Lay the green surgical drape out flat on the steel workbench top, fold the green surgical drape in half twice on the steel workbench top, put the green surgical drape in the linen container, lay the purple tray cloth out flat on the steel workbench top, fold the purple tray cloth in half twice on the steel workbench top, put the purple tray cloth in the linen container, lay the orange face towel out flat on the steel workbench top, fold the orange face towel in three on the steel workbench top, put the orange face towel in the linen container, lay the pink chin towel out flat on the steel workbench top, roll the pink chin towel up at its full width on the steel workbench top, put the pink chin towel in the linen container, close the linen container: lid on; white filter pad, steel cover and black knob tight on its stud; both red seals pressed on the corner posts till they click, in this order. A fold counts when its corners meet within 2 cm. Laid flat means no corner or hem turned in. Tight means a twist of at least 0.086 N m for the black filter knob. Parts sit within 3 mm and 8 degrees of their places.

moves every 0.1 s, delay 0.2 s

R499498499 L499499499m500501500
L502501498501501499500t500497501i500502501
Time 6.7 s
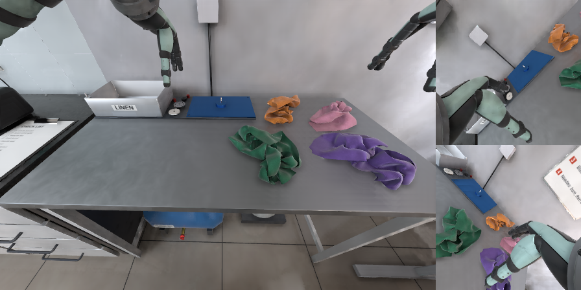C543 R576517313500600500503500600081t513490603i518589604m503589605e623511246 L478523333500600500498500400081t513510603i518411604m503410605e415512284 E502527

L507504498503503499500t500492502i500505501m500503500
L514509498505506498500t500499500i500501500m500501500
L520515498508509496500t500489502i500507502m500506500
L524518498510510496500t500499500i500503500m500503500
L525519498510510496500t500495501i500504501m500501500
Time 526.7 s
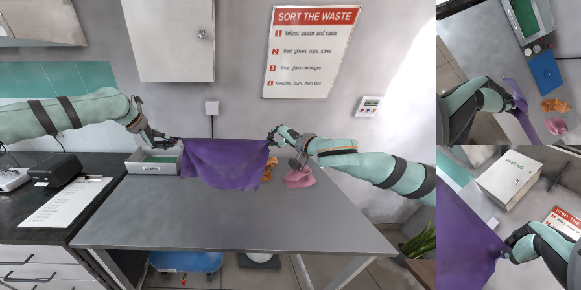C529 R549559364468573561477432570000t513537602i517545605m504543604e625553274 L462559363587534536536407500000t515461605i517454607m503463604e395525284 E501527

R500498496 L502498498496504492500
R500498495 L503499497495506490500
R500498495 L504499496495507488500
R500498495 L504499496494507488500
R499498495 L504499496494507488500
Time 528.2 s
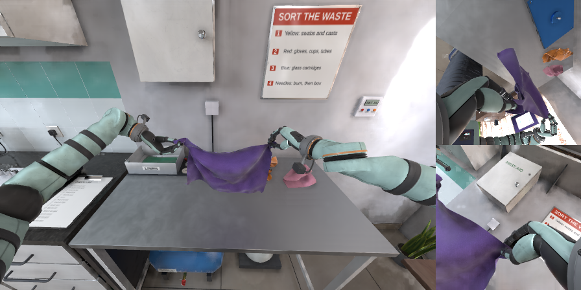C529 R549558359468573561477432570000t513537602i517545605m504543604e627551271 L468558359598483501483405526000t515461605i517453607m504463604e403567296 E501527

R500499497 L503501498497503494500t500482492e515516505
L502498498e509507503
Le504502501
hold
L500499498500500499500
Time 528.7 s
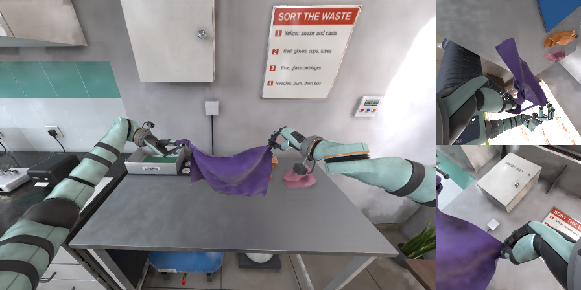C529 R549558357468573561477432570000t513537602i517545605m504543604e627551270 L470559358596471497473409533000t515461605i517453607m504463604e409575298 E501527

hold
hold
hold
hold
hold
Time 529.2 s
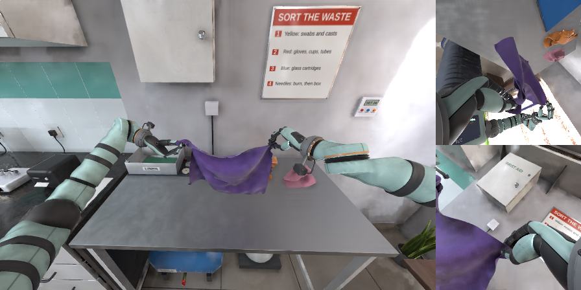C529 R549558358468573561477432570000t513537602i517545605m504543604e627551270 L470559358595470497473410533000t515461605i517453607m504463604e410575298 E501527

hold
hold
hold
hold
hold
hold
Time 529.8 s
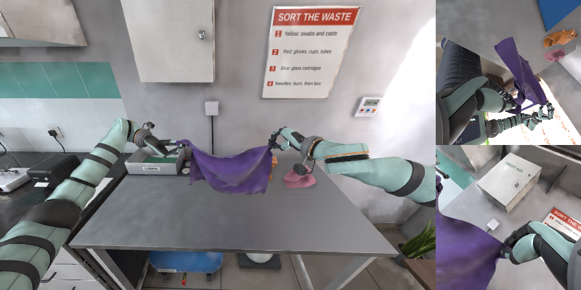C529 R549558358468573561477432570000t513537602i517545605m504543604e627551270 L470559358595470497473410533000t515461605i517453607m504463604e409575298 E501527

L498498498501499502500
L497497498503498505500
R500499500 L496497499505496509500
R500499502 L495497500506494512500e488487497
R500500504 L495498501506493513500e487485496
R500500505 L495498503506492513500e489486496
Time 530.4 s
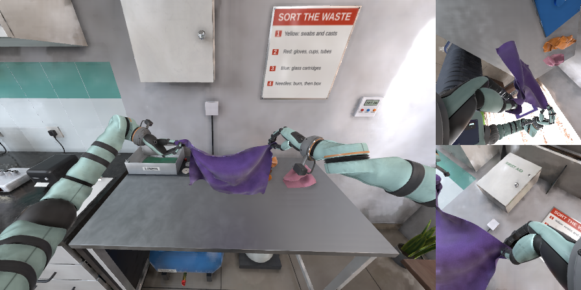C529 R549558358468573561477432570000t513537602i517545605m504543604e627551270 L469559358597478499479406528000t515461605i517453607m504463604e407573298 E501527

R501500507 L495499504507492513500e491486497
R501501509 L496500504507493513500e492485497
R500501510 L496499505507493513500e493483498
R500502511 L496500507506492513500e494482498
R500502512 L497500507506492513500e495480499
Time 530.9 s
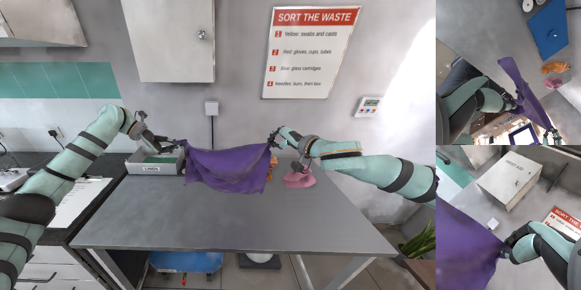C529 R550559362468573561477432570000t513537602i517545605m504543604e626553273 L467560361599502512500401515000t515461605i517454607m504463604e401566295 E501527

R501503513 L498501507507493513500e495478499
R501504514 L497502509507493513500e497477499
R500503515 L497502510506492513500e499476499
R500503516 L497501511506493511500e502479501
R500506518 L497504513505495509500e506485504
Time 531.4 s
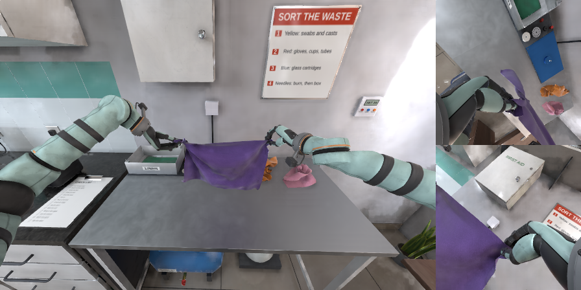C529 R550561370468573561477432570000t513537602i517545605m504543604e623554277 L465562366593523527523403504000t514462605i517454606m504463604e398554294 E501527

R500509527 L498508521503497506500
R500513537 L498512530
R500516539 L498517532
R501519534 L499520528
R501519518 L500521516
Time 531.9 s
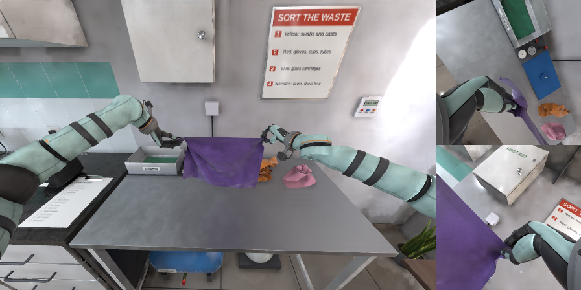C529 R550566385468573561477432570000t513537602i517545605m504543604e616557285 L464566378587534536536407500000t514462605i517454606m504463604e403548298 E501527

R501520501 L500521503
R501521489 L500521495
R500523484 L500522493
R499523483 L499523491
R499521484 L499521491
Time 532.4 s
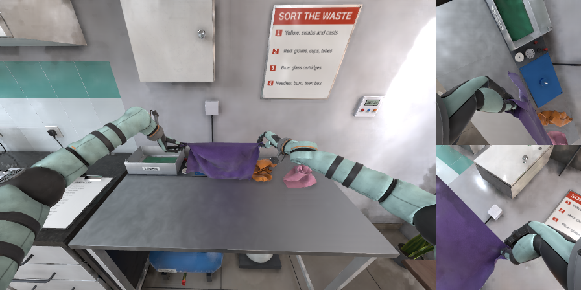C529 R550578392468573561477432570000t513537602i517545605m504543604e612565288 L463579385587534536536407500000t514462605i517454606m504463604e408555300 E501527

R499512490 L500512494
L500503497
hold
hold
hold
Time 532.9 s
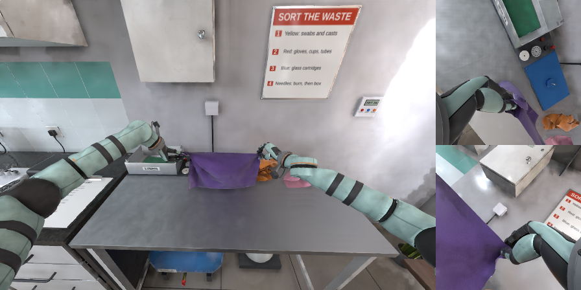C529 R550587386469573561477432570000t513537602i517545605m504543604e613575284 L463588383587534536536407500000t514462605i517454606m504463604e405560299 E501527

hold
hold
hold
hold
R500508489e502506495 L500507491
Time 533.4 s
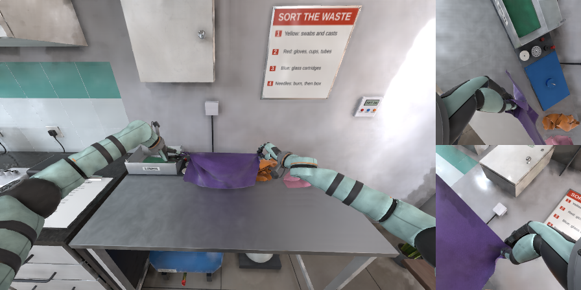C529 R550587386468573561477432570000t513537602i517545605m504543604e613574284 L463588383587534536536407500000t514462605i517454606m504463604e405560299 E501527

R500518479 L500517484
R499520475 L499521480
R499520475 L499521479
R499520475 L499520478
R500521475 L499520477
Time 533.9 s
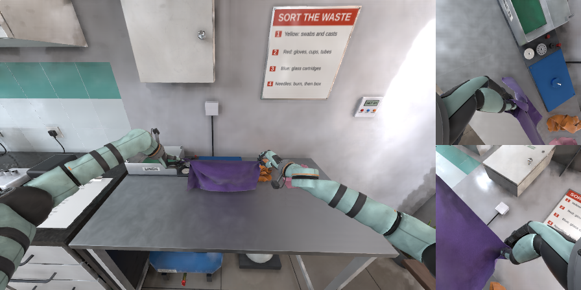C529 R550594379469573561477432570000t513537602i517545605m504543604e616581279 L463594378587534536536407500000t514462605i517454606m504463604e401563295 E501527

R500521475 L500521476
R500521475 L500520477
R500521476500499499500 L500520478499501502500
R500522476500498499500 L499520478498503505500
R499523476500497499500 L499521478497505507500
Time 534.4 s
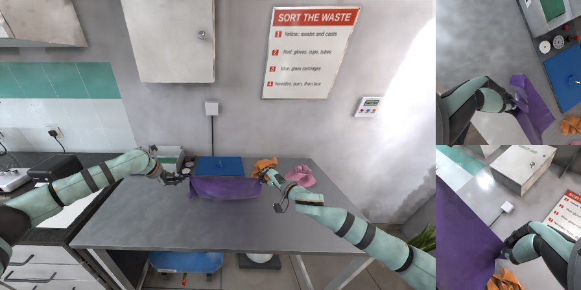C529 R550606366469573561477432569000t513537602i517545605m504543604e618593267 L463607366587534536536407500000t514462605i517454606m504463604e393569288 E501527

R499524476500496498500 L500523478496506509500
R500524476500495498500 L500523478496506509500
R500523476500495498500 L500522477496507509500
R500522476500496498500 L499522476496507510500
R500522476500496498500 L499521476497506510500
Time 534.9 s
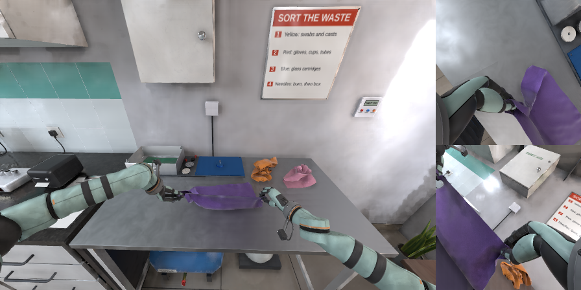C529 R549621352467574559470433568000t513537602i517545605m504543604e619602253 L463621352584548525550413501000t514462605i517455606m504463604e391571286 E501527

R500522477500495498500 L500520477497506509500
R499520478500495498500 L500519479496507509500
R499517480500496498500 L500516481496507509500
R499515482500496498500 L501513483497505508500
R499513484 L501512484498503505500
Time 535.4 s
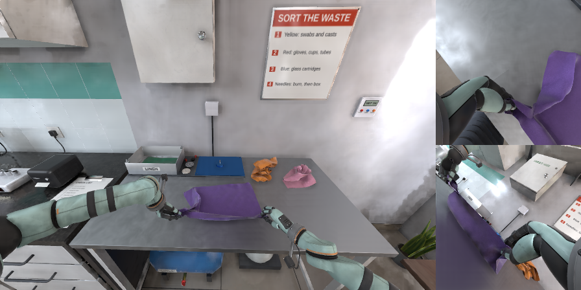C529 R549633340465575556462434565000t513537602i517545605m504543604e619606243 L463634340576564511564423499000t514462605i517455606m504464604e392572287 E501527

R500511485 L501511485e501490505
R500509486 L501510487e503472511
R499507488 L499508488e507463514
R499505492 L498504491e509467513
R500503494 L499501494e508478509
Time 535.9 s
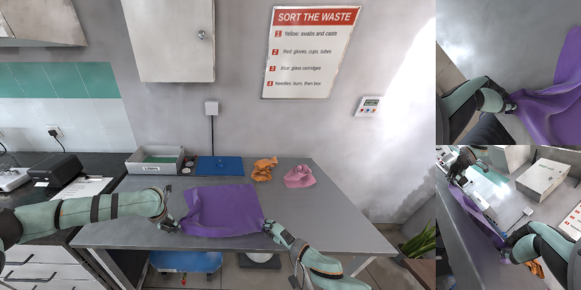C529 R549640332465575555459434563000t513537602i517545605m504543604e618609235 L463641332573568507569427499000t514462605i517455606m504464604e394563290 E501527

L499499497e505489505
R500499499
hold
hold
R500498499 L504498498e509488507
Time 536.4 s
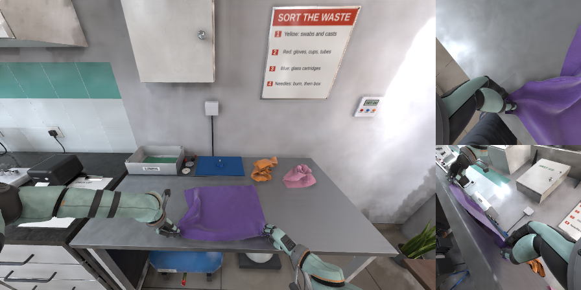C529 R549642330465575555459434564000t513537602i517545605m504543604e617610233 L463642330573568507569427499000t514462605i517455606m504464604e395556293 E501527

L506496498t500486494i500514494m500501499e517475513
L506493498t499499498i501503498m500493501e519471513
L504492498t498501499i499502499e519473511
L501493498t497507499i497496499m500488501e510482505
L497495498t497504500i498500499m500494501
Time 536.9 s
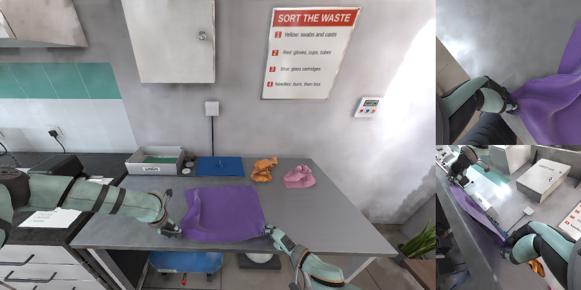C529 R549642330465575555459434564000t513537602i517545605m504543604e617610233 L465640330573568507568427499000t515464605i521455606m503461604e403545298 E501527

L493497498t499509499i498494498m500490500
L489497498t500504500i499497500m500497500
L484498498t500507500i500492500m500493500
L482499498m500496500
L483499498
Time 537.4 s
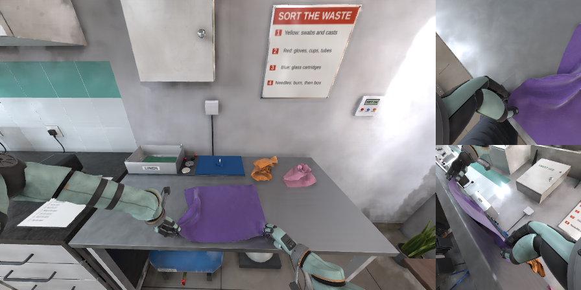C529 R549641330465575555459434564000t513537602i517545605m504543604e617609233 L462638329573568507569427499009t512471604i517451604m503449605e401542296 E501527

L487499498
L493499499
hold
hold
hold
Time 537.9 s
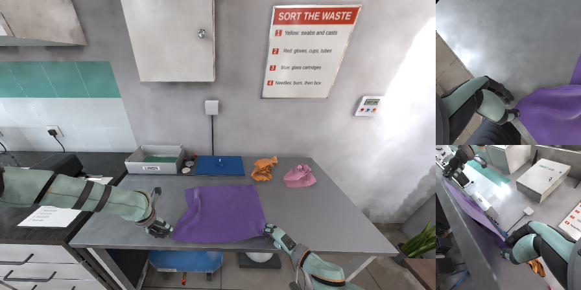C529 R549641330465575555459434564000t513537602i517545605m504543604e618609233 L455638329573568507569427499017t512476604i517446605m503445605e396542292 E501527

hold
L498497500500503502500
L496495502500506503500t500502500i500499500m500499500
L494493504501510504500
L492492505501513505500t500502500i500498500m500498500
L491492506501514506500
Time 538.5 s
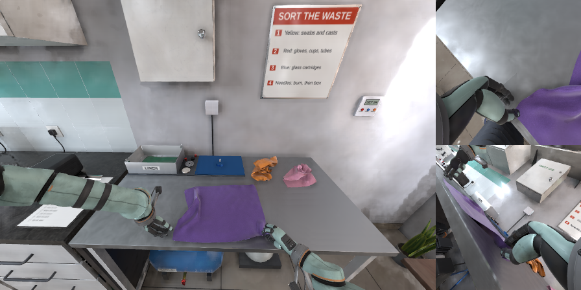C529 R549641330465575555459434564000t513537602i517545605m504543604e618609233 L454637329571571502571429494019t512476604i517445605m503445605e397541292 E501527

L491492506501514507500t501502500i500498500m500498500
L492492506501514507500
L493493506501515507500t500502500i500498500m500498500
L494493506502515507500
L495493506502514506500t500502500i500498500m500498500
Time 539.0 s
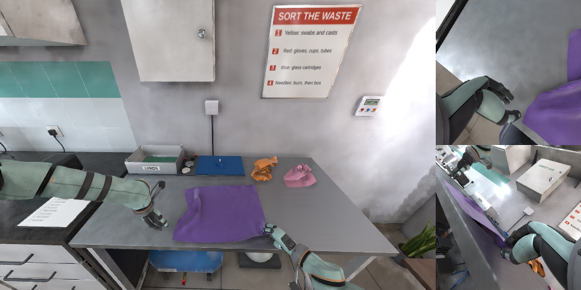C529 R549641330465575555459434564000t513537602i517545605m504543604e618609233 L449634332561578487574438476023t513479604i517443605m503443605e398539293 E501527

L496493506501514506500
L497494506501515507500t500502500i500498500m500498500
L499495506501515507500
L500496506501514506500
L501496506502515504500
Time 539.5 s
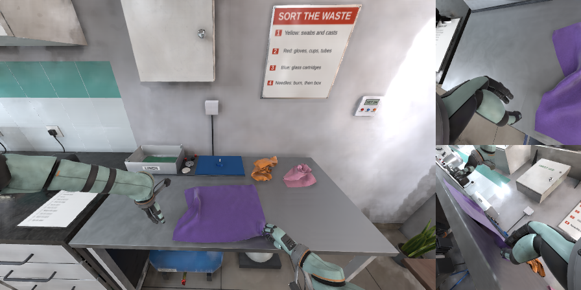C529 R549641330465575555459434564000t513537602i517545605m504543604e618609233 L445631336543586473570449451028t513481604i518440605m503440605e401537295 E501527

L501496506503515501500
L501497506503515500500
L502497506503516501500
L503497506503516501500e503499502
L503497506503515500500e502500502
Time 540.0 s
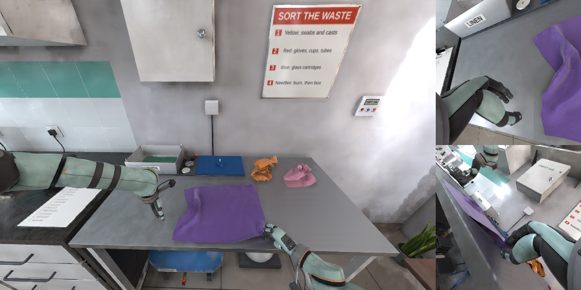C529 R549641330465575555459434564000t513537602i517545605m504543604e617609233 L445630340530589465555454430029t512481604i518440605m503439605e402538296 E501527

L503497506503515500500e500503501
L504497506503516501500
L504498506503516501500
L504497506503515500500
L504497506503515500500
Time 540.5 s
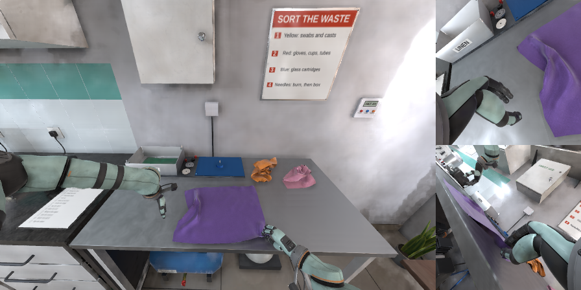C529 R549643330465575555459434564000t513537602i517545605m504543604e617610233 L447631344519591463535459416029t512481604i518440605m503439605e402540297 E501527

L504497506503516501500
L504497506503516501500
L504498506503514501500
L503498503502508500500
hold
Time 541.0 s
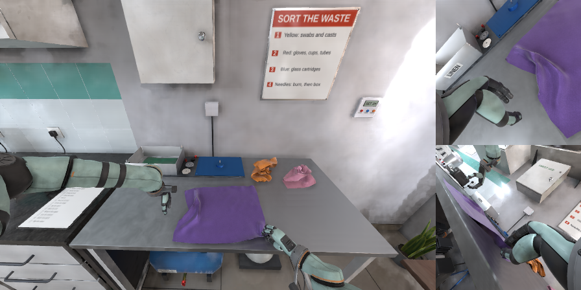C529 R549642330465575555459434564000t513537602i517545605m504543604e617610233 L448630348506593464508463407029t512481604i518440605m503439605e403542297 E501527

L499498499
hold
L500499500501501500500
L502498502501507500500
L504498505502513501500
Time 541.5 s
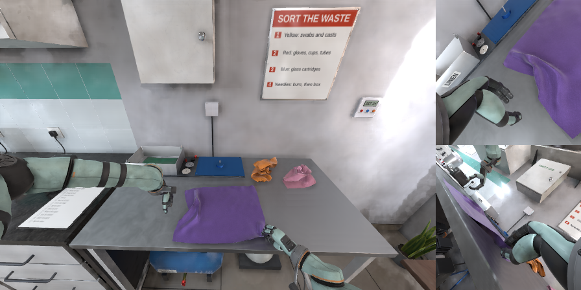C529 R549642330465575555459434564000t513537602i517545605m504543604e617610233 L449630349503594465501465406029t512481604i518440605m503439605e403543297 E501527

L505498506503516501500
L505498506503516500500
L505498507503515500500
L505499506503515500500
L505499506502516500500
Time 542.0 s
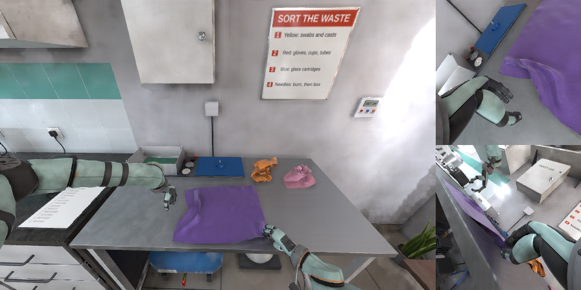C529 R549642330465575555459434564000t513537602i517545605m504543604e617610233 L451630353495595469480468407029t512481604i518440605m503439605e403545298 E501527

L505499507501516499500
L506500508501516499500
L507501508502516499500
L507502508502516499500
L508502508501515499500
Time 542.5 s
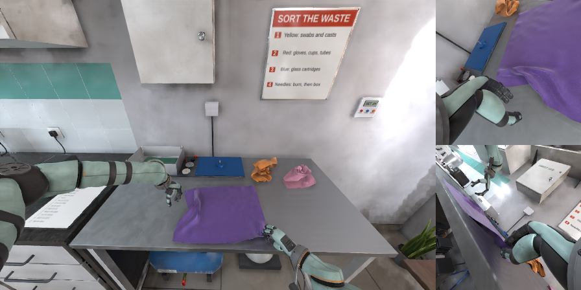C529 R549642330465575555459434564000t513537602i517545605m504543604e617610233 L454630358486596476450472418029t512481604i518440605m503439605e405551300 E501527

L508502507501515499500
L508503507502516498500
L507504507502516498500
L507504507501516499500
L507505507501516499500
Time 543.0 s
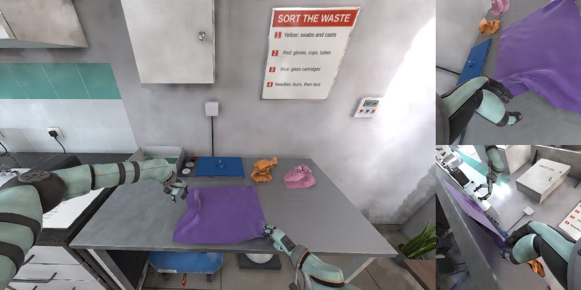C529 R549642330465575555459434564000t513537602i517545605m504543604e617610233 L458632363482597483427475436029t512481604i518440605m503439605e409559302 E501527

L506505506502516499500
L505505505502516499500
L505505503501514499500
L505506503501509500500
L503508502501504500500
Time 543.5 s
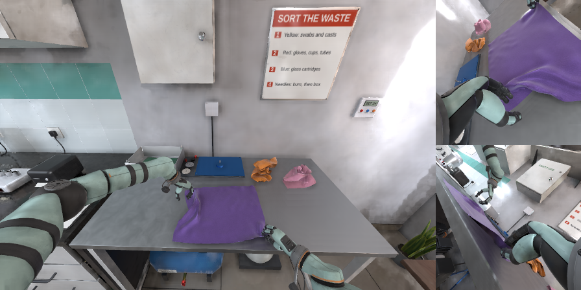C529 R549642330465575555459434564000t513537602i517545605m504543604e617610233 L462636368480597490411478461029t512481604i518440605m503439605e416567304 E501527

L502510502
L503511502
L502509501
L501506499e505502502
L500502499
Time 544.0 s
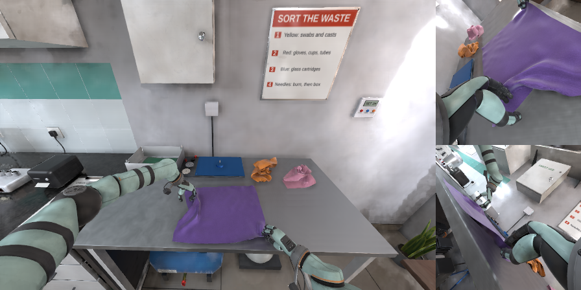C529 R549642330465575555459434564000t513537602i517545605m504543604e617610233 L464642370480598492408478466029t512481604i518440605m503439605e422572305 E501527

hold
hold
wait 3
L499499499
L499500499
L500500498
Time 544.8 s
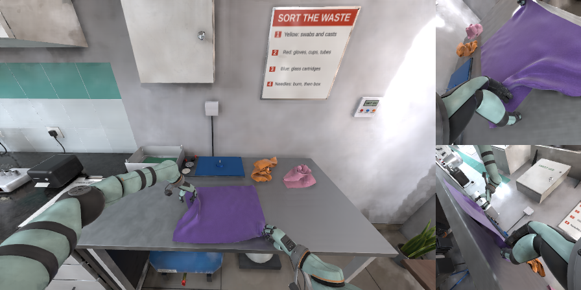C529 R549642330465575555459434564000t513537602i517545605m504543604e617610233 L464643370480598492409478466029t512481604i518440605m503439605e422571305 E501527

hold
L499500499i500500501
hold
Li500499501
hold
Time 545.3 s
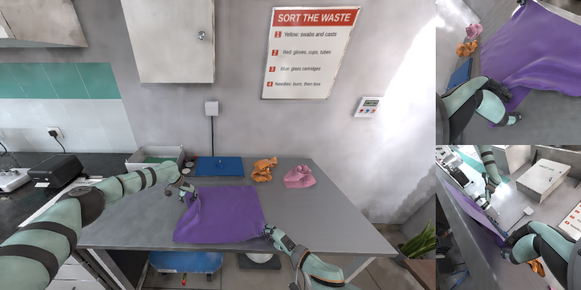C529 R549642330465575555459434564000t513537602i517545605m504543604e617610233 L464643370480598492409478466029t512481604i518440605m503439605e422571305 E501527

hold
L498500499
L497500500i501498500
L495500501
L493500502
L492500503i500498500
L492500503
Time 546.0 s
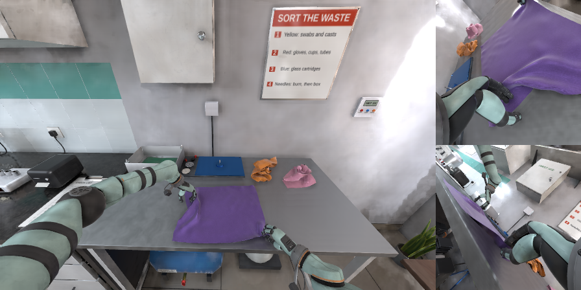C529 R549642330465575555459434564000t513537602i517545605m504543604e617610233 L462643371480598492408478466029t512482604i518440605m503439605e422572305 E501527

L492500503
L492500503
L492500503i499499500
L492500503
L492500502
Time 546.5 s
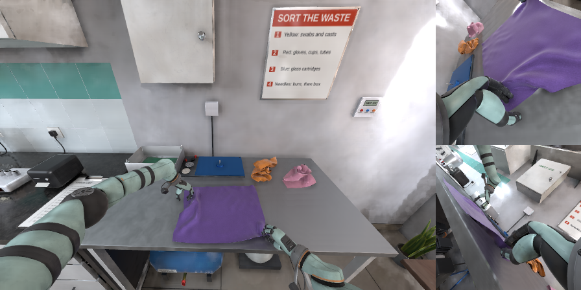C529 R549642330465575555459434564000t513537602i517545605m504543604e617610233 L459643373480598492408478466030t512482604i518439605m503439605e423573305 E501527

L492500502i500499501
L492500503i500499501
L493500503
L494500502
L495500501
